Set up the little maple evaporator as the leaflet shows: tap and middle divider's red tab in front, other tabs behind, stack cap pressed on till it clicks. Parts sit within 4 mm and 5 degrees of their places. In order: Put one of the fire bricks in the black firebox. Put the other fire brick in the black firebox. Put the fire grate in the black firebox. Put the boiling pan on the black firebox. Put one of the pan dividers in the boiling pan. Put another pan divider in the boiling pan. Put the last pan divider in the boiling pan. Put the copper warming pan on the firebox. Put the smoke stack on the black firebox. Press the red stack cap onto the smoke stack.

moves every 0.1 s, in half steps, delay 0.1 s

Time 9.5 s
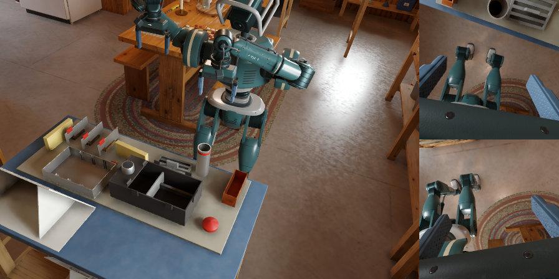C541 R455658568500600499404500529110e434631633 L521667503501600501404501528110e592638504

hold
R500494500 L500494500
R500482500e500482500 L500482500e500482500
R500466500e500464500 L500464500e500464500
R500452500e500454500 L500452500e500454500
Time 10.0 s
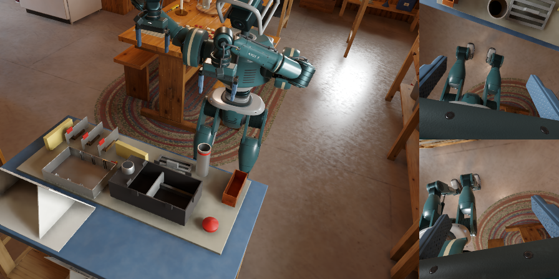C541 R455655568500600499404500529110e435630633 L521664503501600501404501528110e592637504

R500446500e503450499 L500446500e499452502
R500450500e503454499 L500450500e499454502
R500458500e500458500 L500458500e500458500
R500464500e497462501 L500466500e501462498
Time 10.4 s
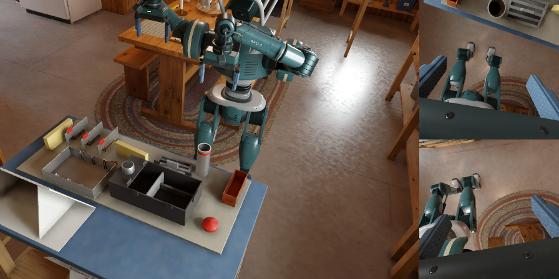C541 R455646568499600499404500529110e435620633 L521655503501600501404500528110e591627505

R500476500e495470502 L500476500e503468497
L500490500
hold
hold
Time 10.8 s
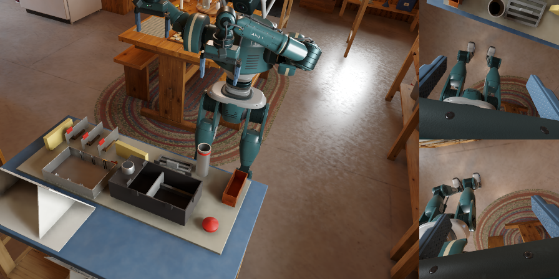C541 R455640568500600499404500529110e434613633 L521649503501600501404501528110e592620504

hold
hold
B501500502
B505500511
B511500526
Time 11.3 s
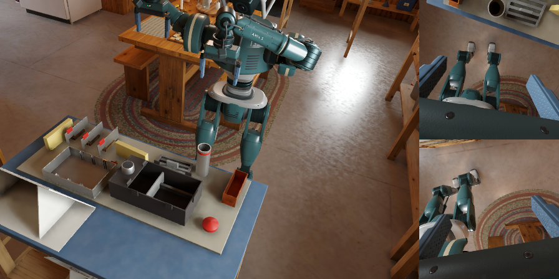C541 R455640568500600499404500528110e434614633 L521649503501600501404501528110e592620504

B518500541
B524500555
B528500564
B530500570
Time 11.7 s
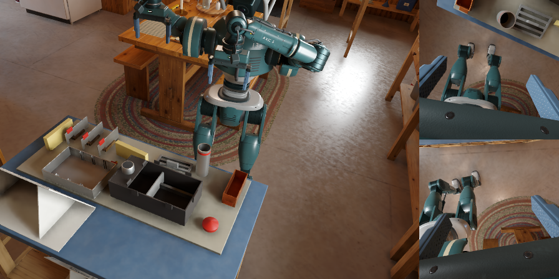C541 R458640550500600499402500518110e430614613 L531649493501600501402501517110e601620502

B530501570
B529501568
B526500560
B521500549
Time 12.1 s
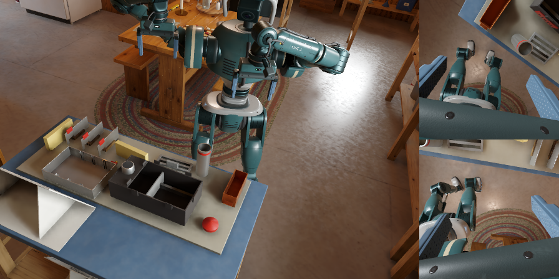C541 R468641518500600499400500497110e427613574 L551649478500600501400500496110e617620502

B516500537
B509500521
hold
hold
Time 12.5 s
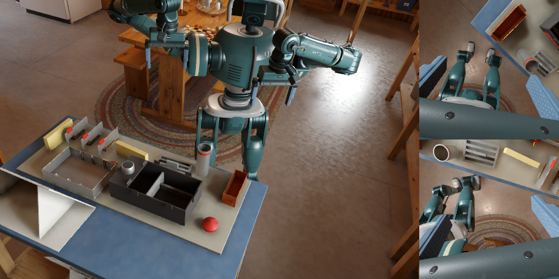C541 R476641502500600499401500485110e429613553 L563650471500600501401500485110e627620503

hold
hold
hold
hold
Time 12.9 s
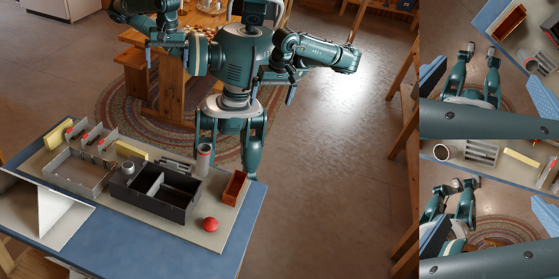C541 R476640503500600499401500485110e429614553 L563649472500600501401501485110e626620503

hold
hold
R498500499500502500500
R495500496498506499500
R488500493498512499500
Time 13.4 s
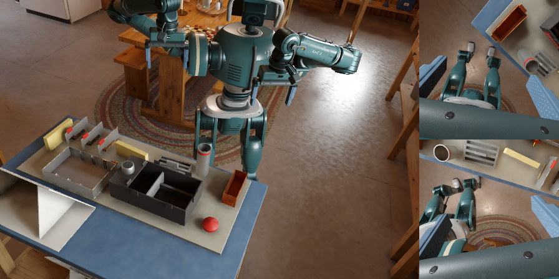C541 R476640502500600499401500486110e429614553 L563649472500600501401501485110e626620503

R480500491496520498500e499502513
R473500488496528500500e498502519
R465498485494536499500e498504519
R458500482492542499500e497508521
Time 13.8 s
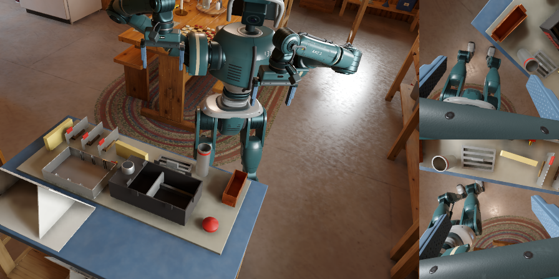C541 R473641501501600497400500497110e428614555 L563649472500600501401501485110e626620503

R449502482493548497500e496510524
R440504482493554497500e494514528
R430506485491560496500e493516530
R423510486491564496500e494520533
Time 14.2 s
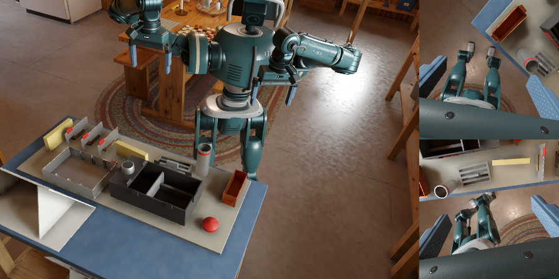C541 R461641497500600491406504535110e427617560 L563649472500600501401500485110e626620503

R417514490492568494500
R410520496492570492500
R403526501492574492500e494530534
R401532507494576493500e493534532
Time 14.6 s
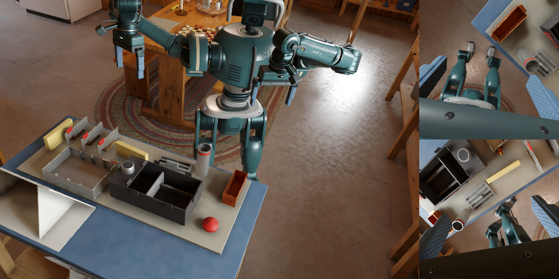C541 R444644494500599485435511576110e426622568 L563649472500600501401500485110e626620503

R399540512495576491500e493536530
R401548518498576490500e493538530
R402558525500576491500e494542528
R408564530500574491500e495544526
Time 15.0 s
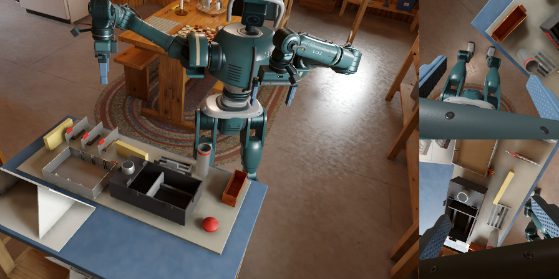C541 R425651496498598482480517597110e425630574 L563649472500600501401500485110e626620503

R416570533501572492500e497544523
R422576533504568491500e496544518
R431578533506564492500e496546514
R439580534506560492500e497544512
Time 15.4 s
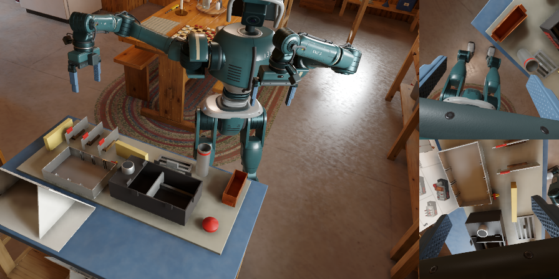C541 R404668503496599485541515590110e424640579 L563649472500600501401500485110e626621503

R448580534508556492500e498544510
R458578532507550494500e499542508
R466576529509544495500e501536507
R473570527509540495500e500534504
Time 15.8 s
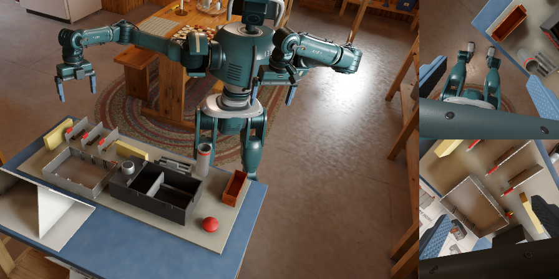C541 R392685510498600492575507566110e423649581 L563649472500600501401501485110e627620503

R479560523508534497500e501532503 Le498502499
R485552520507528499500e502526501 Le503498499
R489544515505524498500e502522501
R493536512505518498500e502516501
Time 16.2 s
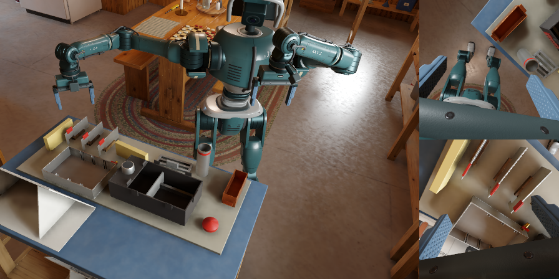C541 R387699515499600498590502544110e423656582 L563649472500600501401501485110e626620503

R494526508504512500500e500508500
R498516505502508501500e500508500
hold
R500500500500500500500
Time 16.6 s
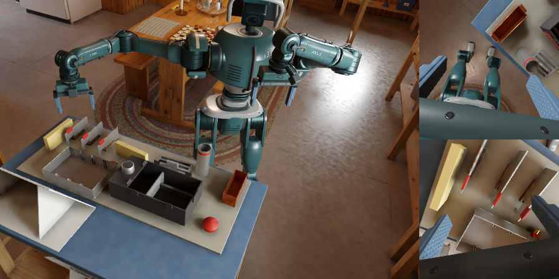C541 R386705517500600501594500535110e423659581 L563650472500600501401501485110e626621503

hold
hold
R490498502500510500460
R476502505500524500460
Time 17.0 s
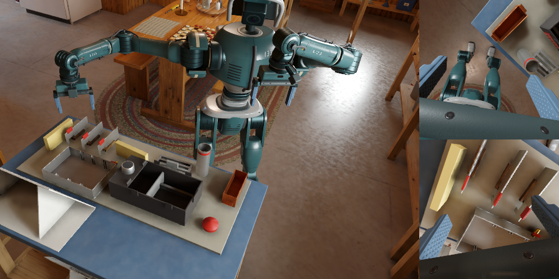C541 R386705516500600501594500534110e423659581 L563649472500600501401501485110e626620503

R457520508500542500460
R441544509500556500460e493508477
R432566511500566500460e491514470
R431576513500568500460e490514463
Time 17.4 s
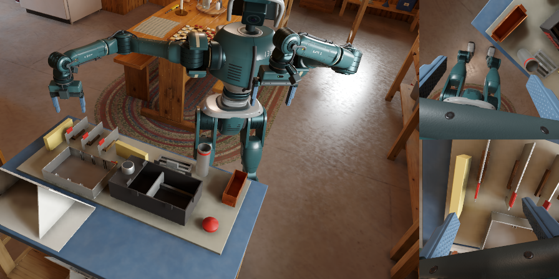C541 R377710518500600501600500505082e422659578 L563649472500600501401500485110e627620503

R442570512499556502460e491512466
R457558508499540502467
R477536503499520502500
R489518500
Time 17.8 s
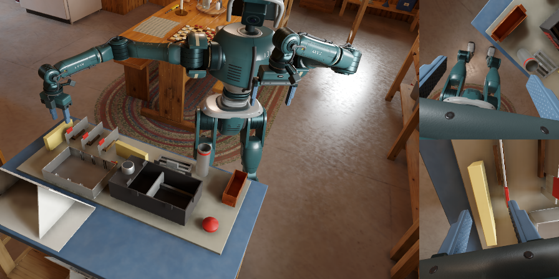C541 R365724520501600501594499465046e420661570 L563649472500600501401501485110e626621503

R496506498
hold
hold
R499518502
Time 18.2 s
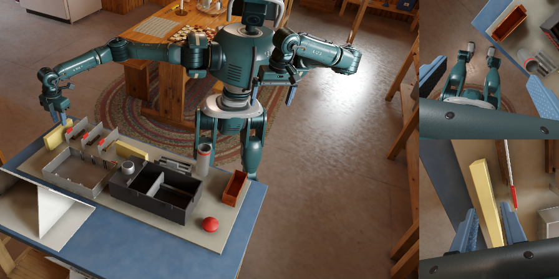C541 R363727520501600501593500462031e420662569 L563649472500600501401501485110e626621503

R498536504
R497530501
R498512499
R499502497
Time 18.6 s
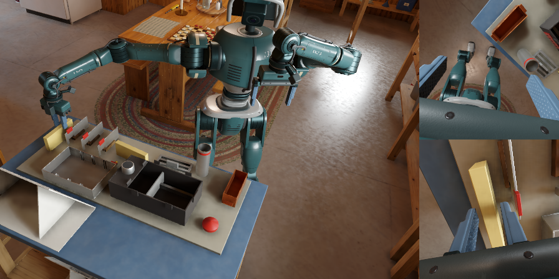C541 R363732521501600501593500462031e420662568 L563649472500600501401501485110e626621503

hold
hold
R500500500500500500469
hold
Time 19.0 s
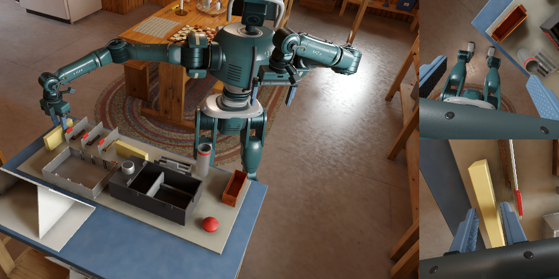C541 R363732520500600501593500463031e420662568 L563649472500600501401501485110e626621503

hold
hold
hold
hold
R500478500 L502500501e503492503
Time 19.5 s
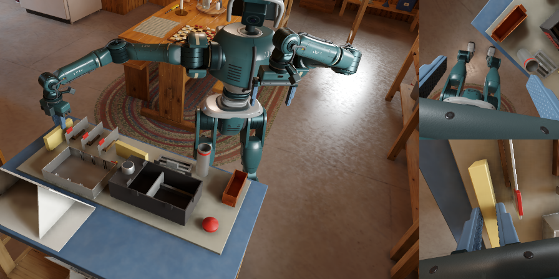C541 R363732520500600501593500463020e420662568 L563649472500600501401501485110e626621503

R503454499 L503500503e506486507
R511420490500496500500e501488513 L508500506e511486509
R522396479500490500500e501486512 L513500510e515488511
R543390462500482500500e500484509 L516500514e519488513
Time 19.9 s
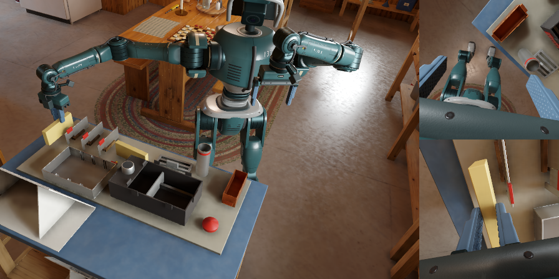C541 R364720519501600501593500465020e420661569 L564650473501600501401501485110e628618504

R565398448500474500500 L518500514e522486514
R581416435500468500500 L521500518e525484518
R590436428500464500500 L526500520e530488517
R599452423498460499500 L527498523
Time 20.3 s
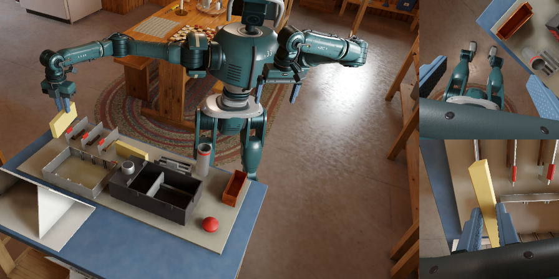C541 R376702509500600501598500480020e420657570 L567650476501600501401501485110e632615507

R603462419498458499500 L527498523
R604470417498458499500 L529500524
R604474417500458500500 L533500525e533492523
R606480413500458500500 L534500528e535482530
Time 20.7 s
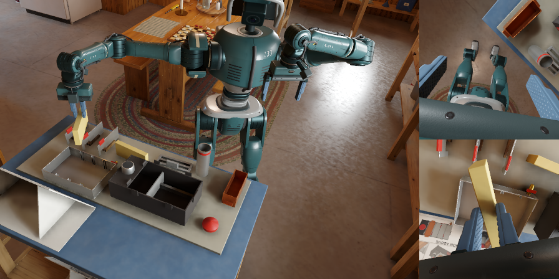C541 R398694493500600501599500510020e419656564 L573649480500600501401501485110e639615510

R604484412498458499500 L534500528e534486528
R602490416499458497500 L532500527
R603494421501458498500 L534500528
R605496419500456500500 L534498528
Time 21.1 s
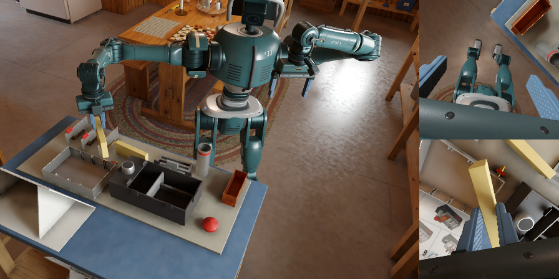C541 R423691473500600502590500545020e418653548 L581649487500600501401500485110e647613516

R605498419498458499500 L534500526
R606502422498458499500 L534500528
R605508426498458499500 L532500527
R604510421498458499500e542486409 L530498526
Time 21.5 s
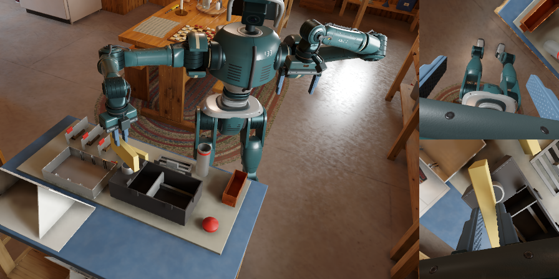C541 R446692456499600501571500571020e422651529 L588649493500600501401500485110e654614521

R603512419498458499500e551488404 L531498524
R604516417498460499500e558494408 L528498521
R600530422500462500500e568502410 L523500521
R584544432498474499500e563508427 L520502520e518506519
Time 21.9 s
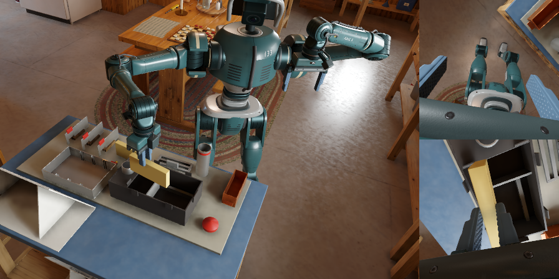C541 R469696438499600501546499589020e433649508 L594649498500600501401500485110e660616526

R562552449498486499500 L520502515e516504518
R533552471 L514498513
R508552491 L511500514
R496534498 L509500510
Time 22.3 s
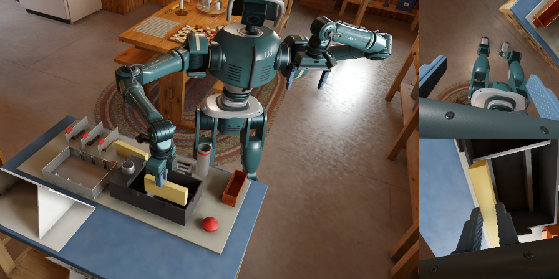C541 R480706429499600501536499593020e444652496 L598649501500600501401500485110e664617529

R497516501 L506500507
hold
hold
hold
hold
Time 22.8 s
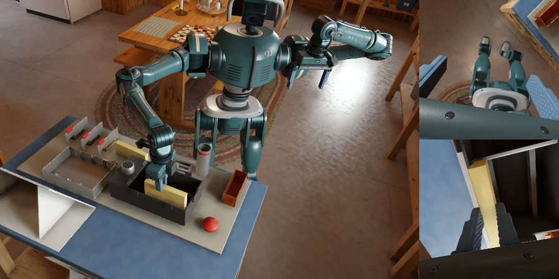C541 R480711429499600501537500593020e444654496 L599649502500600501401501485110e665617530

hold
hold
hold
R499496502
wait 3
R503498499
R503500497
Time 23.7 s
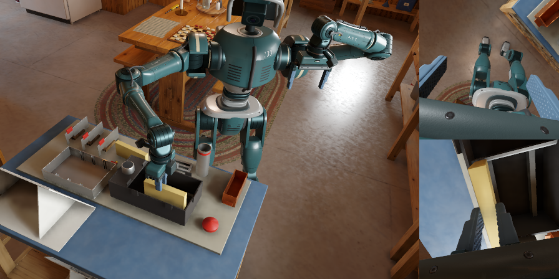C541 R480711429499600501537500593020e444654496 L599649502500600501401501485110e665617530

R505504498
R504504500
R503506499
R501508498
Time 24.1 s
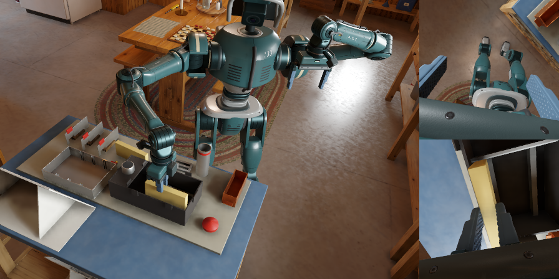C541 R481712429499600500537500593020e445655495 L599649502500600501401501485110e665617530

R499508497
R498508499
R500508500
R500508500
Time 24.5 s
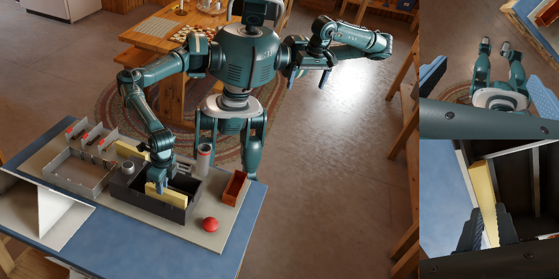C541 R481714428499600501537500593020e445655495 L599649502500600501401501485110e665617530

R499508497
R499508497
R498508499
R498508499
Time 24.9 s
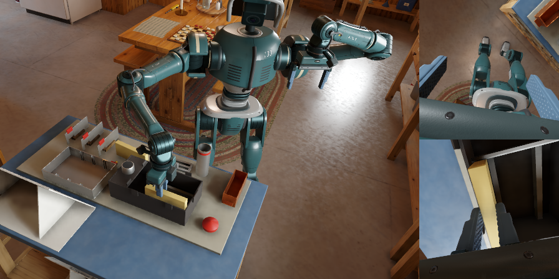C541 R481717428500600500537500593020e446656495 L599649502500600501401501485110e665617530

R499508497
R499510497
R498510499
R500508500
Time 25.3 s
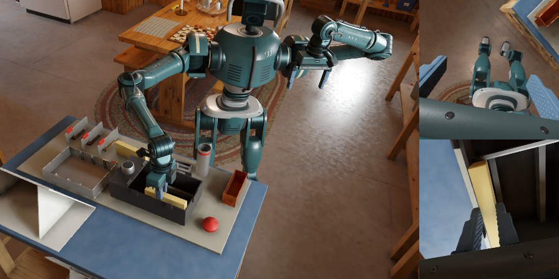C541 R480719428500600500537500593020e446657495 L599649502500600501401501485110e665617530

R500508500
R500508500
R500508500
R500508500
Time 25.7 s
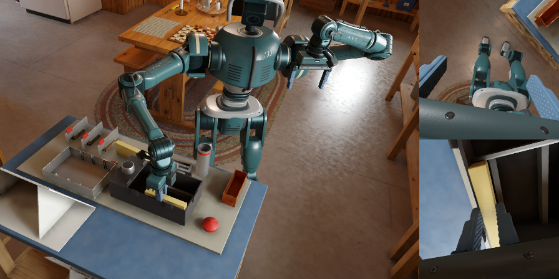C541 R480722427499600501537500593020e446658494 L599649502500600501401501485110e665617530

R500506500
hold
hold
R500500500500500500514
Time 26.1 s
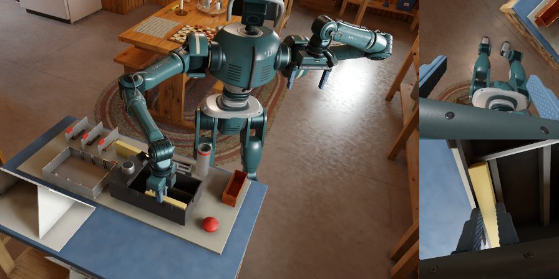C541 R480723427499600501537500593020e447659494 L599649502500600501401501485110e665617530

R500500500500500500507
hold
hold
hold
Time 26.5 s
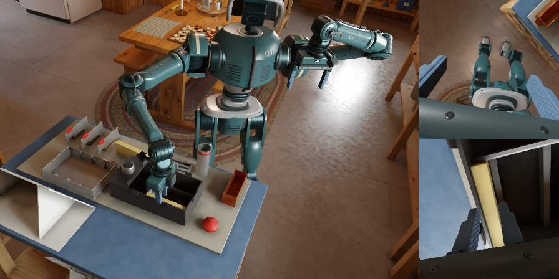C541 R480723427499600500537500593027e447659494 L599649502500600501401501485110e665617530

hold
R497490501
R497480501
R499474502
R497474507
R482470527502502501500
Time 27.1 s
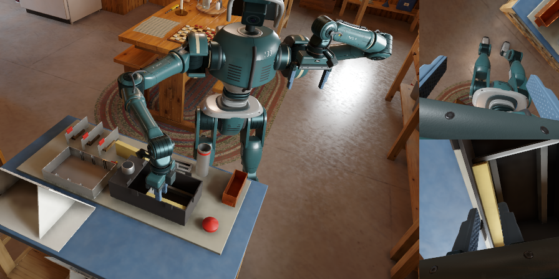C541 R480720428499600500537500593027e446658495 L599649502500600501401501485110e665617530

R465464555500502500513
R445466585500504500500
R436474607500504500500
R430482615500504500500
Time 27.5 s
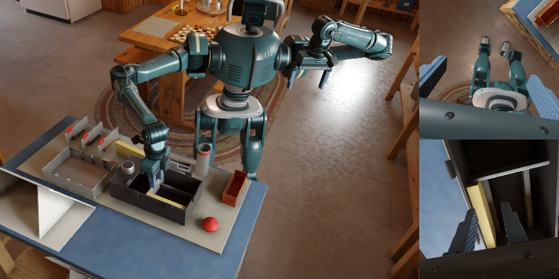C541 R473713438499600500539500592037e436655504 L599649502500600501401500485110e665617530

R430488614502504501500
R433494613503506499500
R434500615503506499500
R434508615502506501500
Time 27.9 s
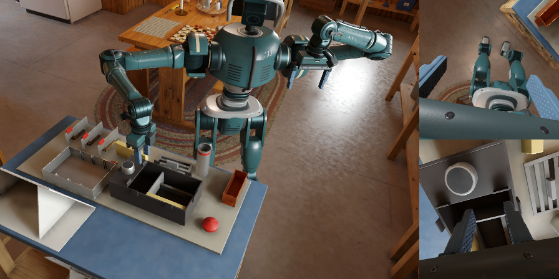C541 R458710463499600500542500591040e422654529 L599649502500600501401500485110e665617530

R432518614e483496634
R434536606500504500500e495498627
R442554592501504498500e505498607
R461562564e506496566
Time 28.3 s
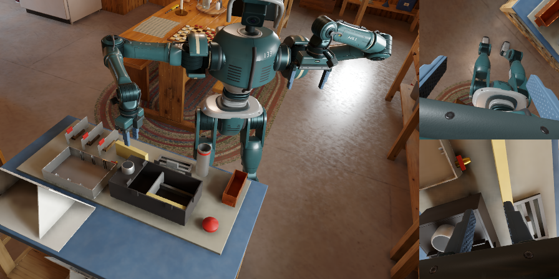C541 R446712484499600500544501590040e418653558 L599649502500600501401500485110e665618530

R478560534
R492540514
R498520505
hold
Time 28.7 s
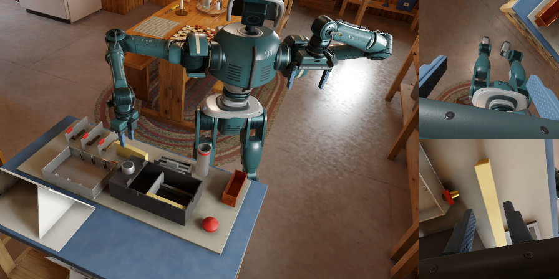C541 R438725496500600500546500589040e419652567 L599649502500600501401501485110e665617530

hold
R500500500
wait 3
R502520501
R501538503
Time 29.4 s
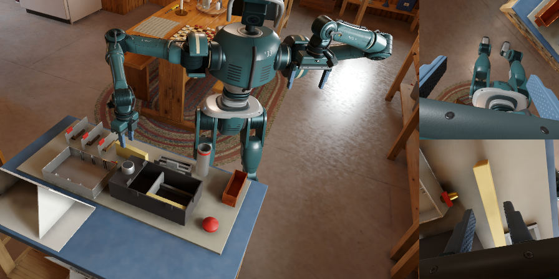C541 R438727496500600500546500589040e419652567 L599649502500600501401501485110e665617530

R501532503
R500514500
hold
hold
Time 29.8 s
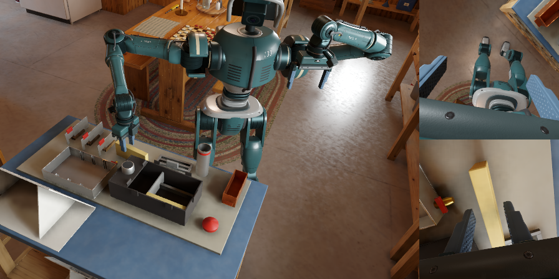C541 R438732497500600501546500589040e419652565 L599649502500600501401501485110e665617530

R500500500499500502460
hold
hold
hold
hold
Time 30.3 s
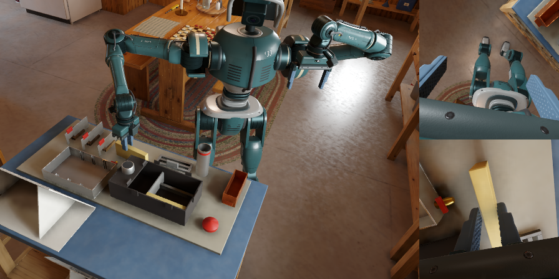C541 R438732497499600500546500589020e419651565 L599649502500600501401501485110e665617530

hold
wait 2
R501478498
R503450497
R511414490e501506512
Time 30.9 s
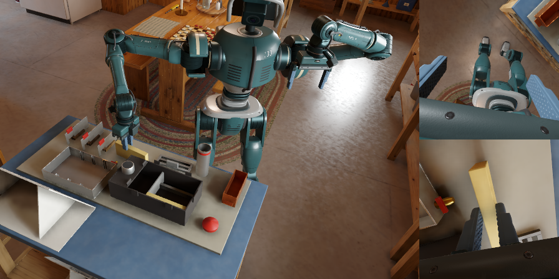C541 R438731497499600501546500589020e419651565 L599649502500600501401501485110e665617530

R521388481e499510497
R543384462500498500500e495508461 Le501496503
R565396446500496500500e493506421
R587414427500494500500e495504387
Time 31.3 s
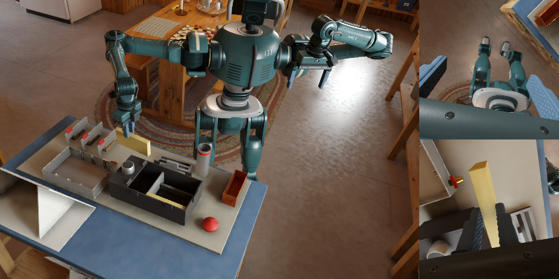C541 R443710492499600500545500589020e419653563 L599649503501600501401501485110e665617531

R598434416e507496365
R608460414500494500500e521492358
R610478413498494499500e534492362
R606498413498494499500e546494370
